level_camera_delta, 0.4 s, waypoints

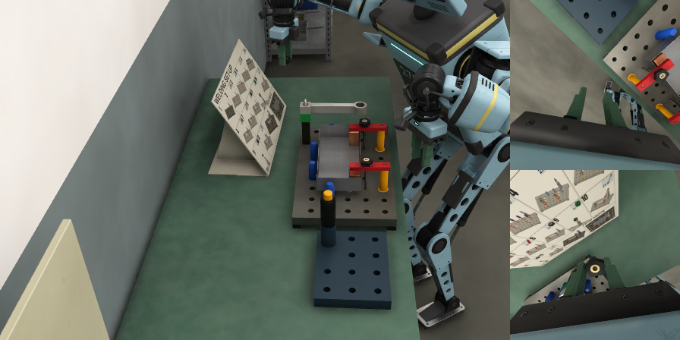R 30 912 1849, 0 100 0, 49 0 87, 33. L 344 928 1288, 0 100 -1, -39 0 92, 31. Base. Camera 1165, -4 59 81, 100 7 0

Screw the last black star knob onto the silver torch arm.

R532498396499434500489 B500500500
